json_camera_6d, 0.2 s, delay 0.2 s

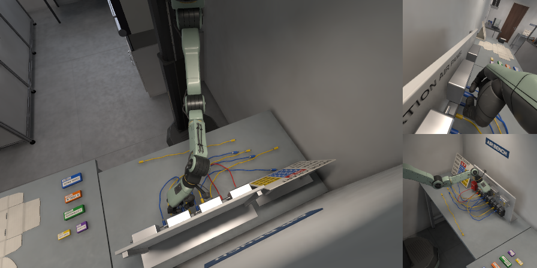R -81 340 860, 16 72 68, -94 32 -12, 5, tips 21 40 127, 24 74 131, 8 53 78, -13 51 69. Base. Camera 1968, -1 -48 -87
{"arm": {"position": [-0.081, 0.340, 0.860], "rotation": [0.306, 0.615, -0.726, -0.939, 0.323, -0.122], "gripper": 0.005, "thumb": [0.021, 0.040, 0.127], "index": [0.024, 0.074, 0.131], "middle": [0.008, 0.053, 0.078], "ring": [-0.013, 0.051, 0.069]}, "base": [0.000, 0.000, 0.000]}

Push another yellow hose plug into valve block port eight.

{"arm": {"position": [-0.101, 0.289, 0.856], "rotation": [0.298, 0.618, -0.728, -0.942, 0.315, -0.119], "gripper": 0.005, "thumb": [0.022, 0.040, 0.128], "index": [0.024, 0.074, 0.131], "middle": [0.008, 0.053, 0.088], "ring": [-0.013, 0.048, 0.078]}, "base": [0.000, 0.000, 0.000]}
